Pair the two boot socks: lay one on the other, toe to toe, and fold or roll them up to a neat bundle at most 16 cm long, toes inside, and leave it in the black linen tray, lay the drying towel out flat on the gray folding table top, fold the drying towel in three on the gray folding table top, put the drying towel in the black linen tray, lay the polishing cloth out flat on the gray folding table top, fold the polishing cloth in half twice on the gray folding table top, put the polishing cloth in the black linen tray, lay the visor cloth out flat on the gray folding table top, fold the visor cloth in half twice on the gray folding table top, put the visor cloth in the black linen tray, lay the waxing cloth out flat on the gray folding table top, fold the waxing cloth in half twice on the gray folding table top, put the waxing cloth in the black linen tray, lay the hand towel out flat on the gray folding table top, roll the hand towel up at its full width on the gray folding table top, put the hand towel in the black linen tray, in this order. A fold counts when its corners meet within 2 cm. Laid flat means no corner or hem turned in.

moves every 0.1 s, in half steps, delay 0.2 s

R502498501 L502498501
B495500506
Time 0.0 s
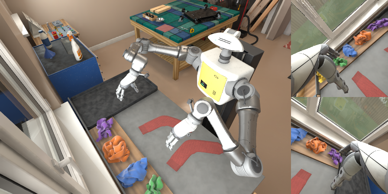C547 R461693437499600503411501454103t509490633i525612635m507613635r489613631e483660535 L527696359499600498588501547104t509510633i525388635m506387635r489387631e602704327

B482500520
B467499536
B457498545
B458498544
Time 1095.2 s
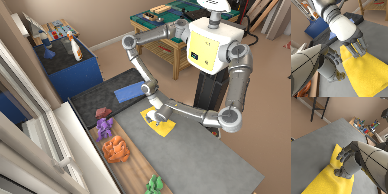C547 R509757449498600500562501422032t515526634i525575636m507575635r489575631e461650527 L498745422498600500565501424036t514476634i525424635m507423635r489423632e590673368

R502524501
R500518503
hold
R502502501
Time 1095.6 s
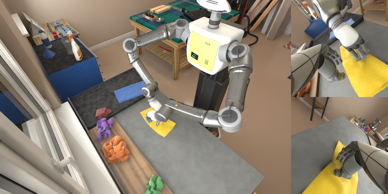C547 R509763449498600500562501422032t515526634i525575636m507575635r489575631e462656527 L498745422498600500565501424036t514476634i525424635m507423635r489423632e590673368

hold
hold
hold
Rt501504500i500496500m500497500r500497500
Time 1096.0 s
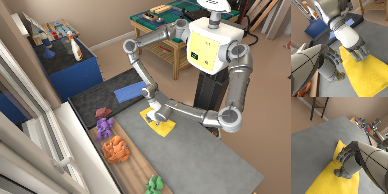C547 R508764449498600499562501422032t515526634i525575636m507575635r489575631e462657527 L498745422498600500565501424036t514476634i525424635m507423635r489423632e590673368

Rt501506500i500494500m500495500r500495500
Ri500494500
Rt501505500i500494500m500495500r500495500
Rt501504500i500494500m500495500r500495500
Rt501504500i500493500m500495500
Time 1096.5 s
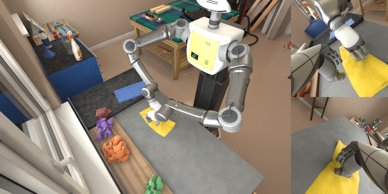C547 R508764449498600499562501422023t515531634i525570636m506571635r489571631e462657527 L498745422498600500565501424036t514476634i525424635m507423635r489423632e590673368

Rt501504500i500493499m500495500r500495500
Rt501505500i500493499m500495500r500495500
Rt501505500i500493500m500495500r500495500
Rt501505500m500495500r500495500
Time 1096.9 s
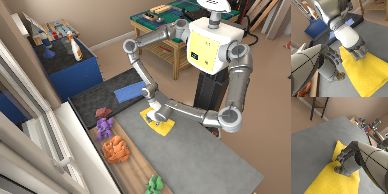C547 R508764449498600499562501422012t516535634i525563636m506565635r489566631e462657527 L498745422498600500565501424036t514476634i525424635m507423635r489423632e590673368

Rt501506500i500494500m500495500r500495500
Rt501507499i500493498m500495500r500495500
Rt501508499m500494499r500495500
Rt501503499m500494499r500495500
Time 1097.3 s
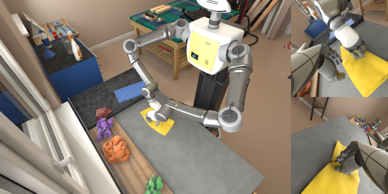C547 R508764449498600499562501422004t516538635i525557636m507560636r489559631e462657527 L498745422498600500565501424036t514476634i525424635m507423635r489423632e590673368

Ri499498500m500494500r500495500
Rt501507498i498498499m500498499
Rt502512497i498496498m499498498
Rt502518495i498493497m499497497
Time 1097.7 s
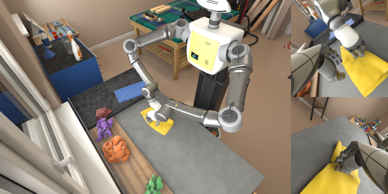C547 R508764449498600499562501422001t516538636i526555636m507556636r489553632e462657527 L498745422498600500565501424036t514476634i525424635m507423635r489423632e590673368

Rt503524492i498490496m499495497
Rt503527490i497489495m500494497
Rt503527490
Rt503527490
Rt503527490
Rt503527490
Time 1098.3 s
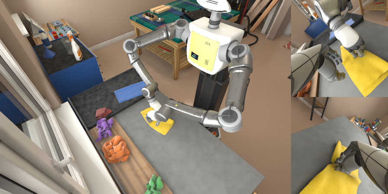C547 R508764449498600499562501422000t516538636i525553635m507556635r489552632e462657527 L498745422498600500565501424036t514476634i525424635m507423635r489423632e590673368

Rt503527490
R503496502t503527490
R503488502t503527490
R502478501t503527490m499493497
R503472500t503527490
R504470501t503527490
